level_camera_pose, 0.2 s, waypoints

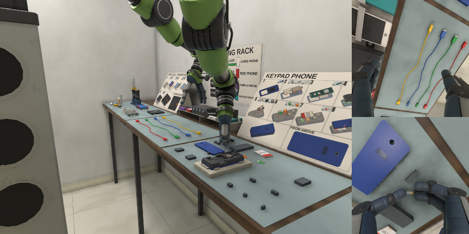R 178 277 776, 0 100 1, 22 -1 98, 14, tips 0 -16 130, 12 15 131, -12 14 131. L 83 147 1046, -7 99 -7, -73 -10 -67, 126, tips 0 75 145, 12 -74 147, -12 -74 147. Base. Camera 280, 0 21 98, 100 2 0
R545569444500600501522499598014t500500500i500500500m500500500 L521537512493599493427490433126t500500500i500500500m500500500 B500500500

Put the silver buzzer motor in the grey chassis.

R545569444500600501522499598003t500505500i500494500m500495500
